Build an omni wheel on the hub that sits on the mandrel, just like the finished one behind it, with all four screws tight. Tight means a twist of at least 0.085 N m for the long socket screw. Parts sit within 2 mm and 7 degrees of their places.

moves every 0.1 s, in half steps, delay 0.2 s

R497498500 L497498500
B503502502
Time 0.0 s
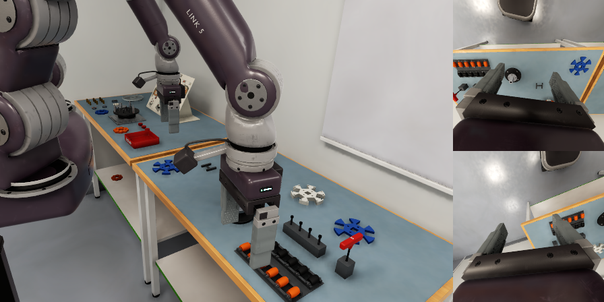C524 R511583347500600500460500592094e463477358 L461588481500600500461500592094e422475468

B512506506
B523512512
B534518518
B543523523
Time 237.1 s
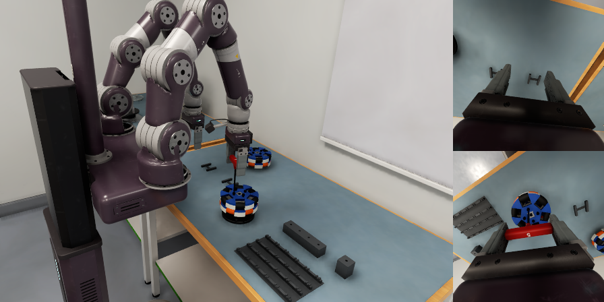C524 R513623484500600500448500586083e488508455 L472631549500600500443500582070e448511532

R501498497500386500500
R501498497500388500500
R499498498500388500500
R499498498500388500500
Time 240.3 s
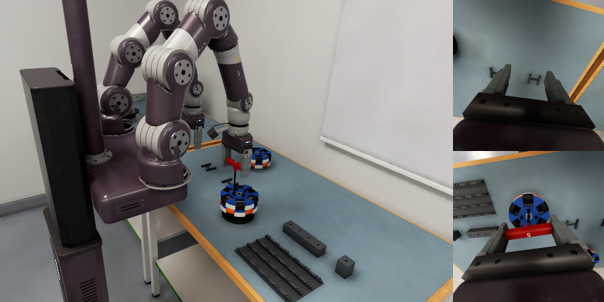C524 R513625484500600500456500590083e489509456 L472631548500600500443500582070e448511532

R499498498502620499500
R500500500501620497500
R500500500499620498500
R500498500500620500500
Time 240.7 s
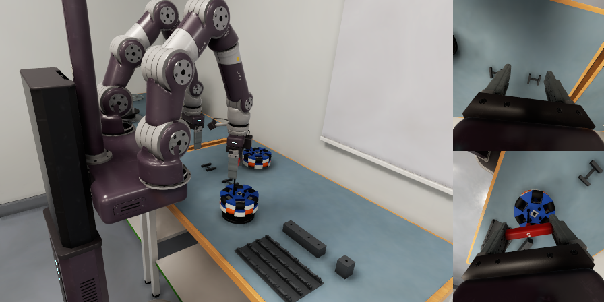C524 R513625484500600500542500591083e489509456 L472631548500600500443500582070e448511532

R499498498502618499500
R499500498502618499500
R500500500499620498500
R500502500499614498500
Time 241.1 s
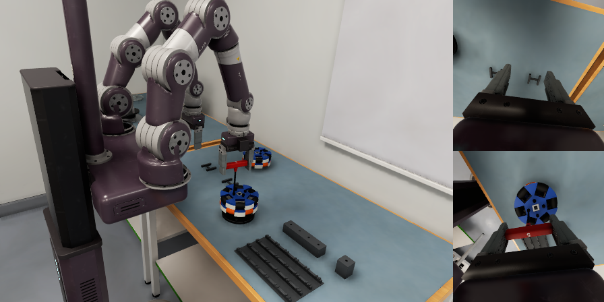C524 R513625484500600500597500524083e489509456 L472631548500600500443500582070e448511532

R499502498502572499500
R499502498502526499500
hold
hold
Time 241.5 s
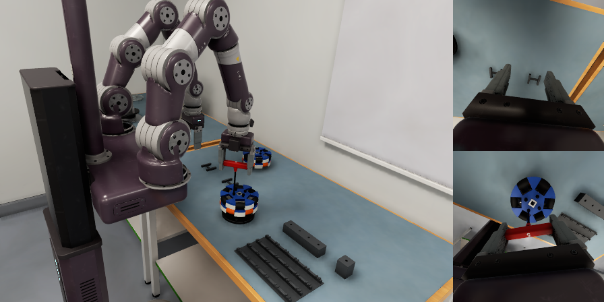C524 R513625485500600500595500470083e489509456 L472631548500600500443500582070e448511532

R499494498
R499486498500490500500
R499486498500452500500
R497492499502412499500
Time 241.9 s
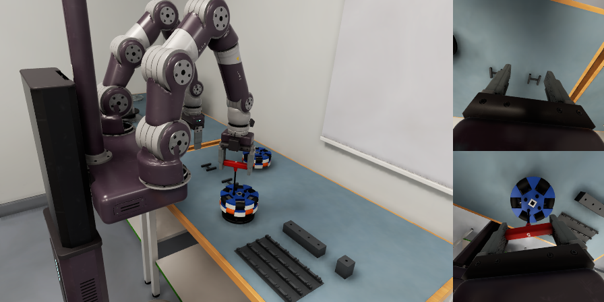C524 R513624485500600500596500472083e488508456 L472631549500600500443500582070e448511532

R497498499500392500500
R497498499500390500500
R497498499500390500500
R496498498500388500500
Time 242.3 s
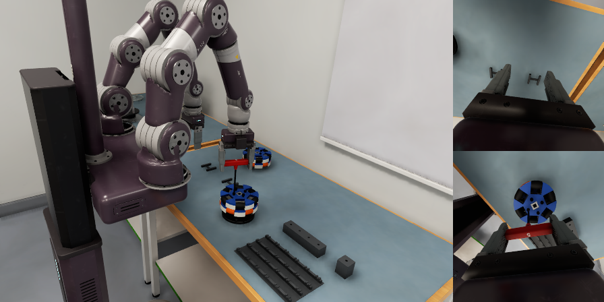C524 R513623485500600500590500544083e488508455 L472631548500600500443500582070e448511532

R498498497500388500500
R498498497501390502500
R498498497501388502500
R499498498500388500500
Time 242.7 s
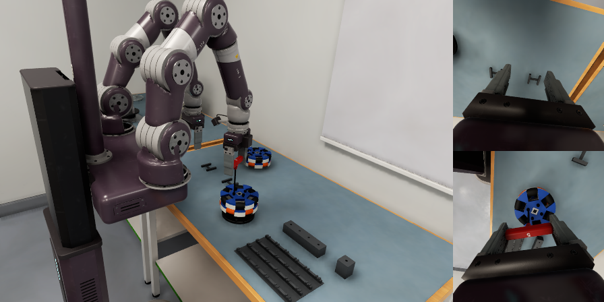C524 R513623485500600500529500596083e488508455 L472631548500600500443500582070e448511532

R499498498500388500500
R499498498500388500500
R498498497500388500500
R499498498500386500500
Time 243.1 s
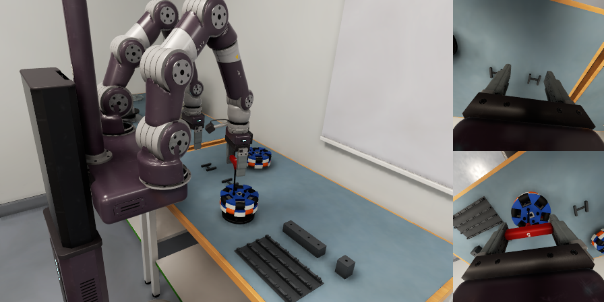C524 R513623484500600500448500586083e488508455 L472631548500600500443500582070e448511532

R499498498500388500500
R499498498500388500500e505496504 Le499500498
R499498498502388499500
R499500498502388499500
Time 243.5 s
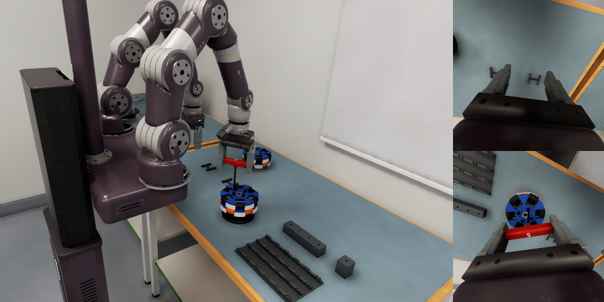C524 R513623484500600500402500519083e488508455 L472631548500600500443500582070e448511532

R499498498500388500500
R499498498500388500500
R500498500500388500500
R500498500500386500500
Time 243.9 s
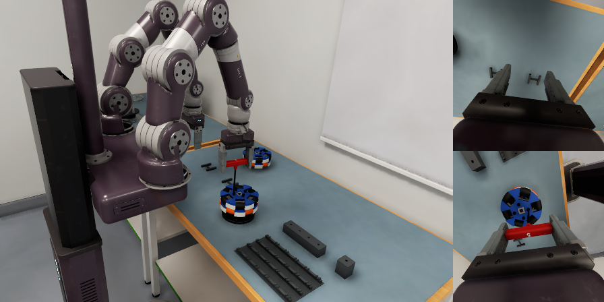C524 R513623484500600500420500439083e488507455 L472631548500600500443500582070e448511532

R499498498502386499500
R499498498503388501500
R499498498500386500500
R500500500500392500500
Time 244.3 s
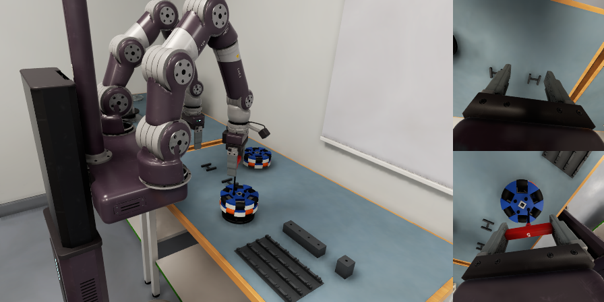C524 R513623484500600500492500400083e488508455 L472631549500600500443500582070e448511532

R499504498500438500500
R499506498500492500500
R499506498500512500500
R497506499500520500500
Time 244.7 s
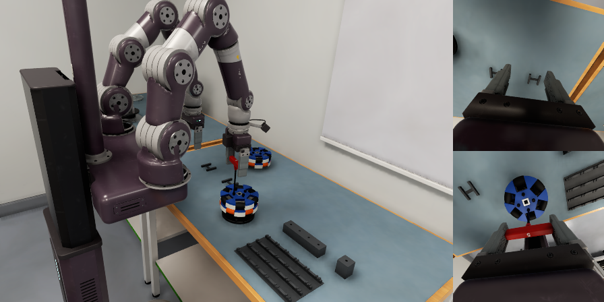C524 R513624484500600500538500407083e489508456 L472631549500600500443500582070e448511532

R498504497502556499500
R498500497500596500500
R499498498500614500500
R497498499498618501500
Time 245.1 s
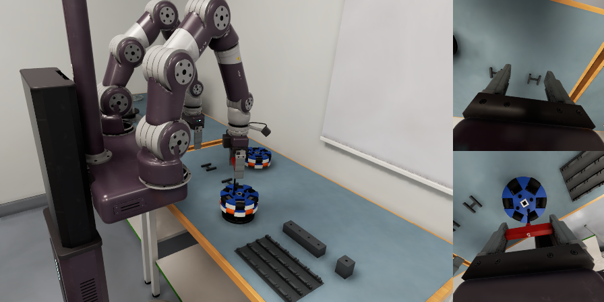C524 R513625484500600500498500400083e489508456 L472631548500600500443500582070e448511532

R497498499500618500500
R496498498500618500500
R497498499500620500500
R497498499500620500500
